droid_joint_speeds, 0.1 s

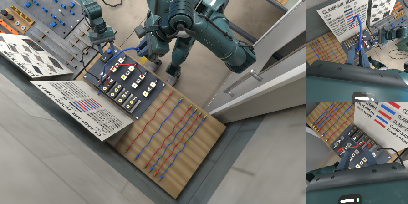R joints 85 49 -75 123 80 -65 20, 445 -71 289, 36 50 -79, 82 -58 1, 43. L joints 128 43 -74 91 115 -96 18, 429 145 582, 39 -39 -83, -68 -73 2, 14. Torso joints 485. Base. Camera 640 366 1208, -15 -12 -98, -62 79 0

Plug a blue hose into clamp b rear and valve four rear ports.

[0.00, 0.00, 0.00, -0.01, 0.00, 0.00, -0.01, 0.61, -0.05, -0.01, 0.14, 0.14, 0.05, 0.17, -0.04, 1.00, 0.000, 0.000, 0.000, 0.00]
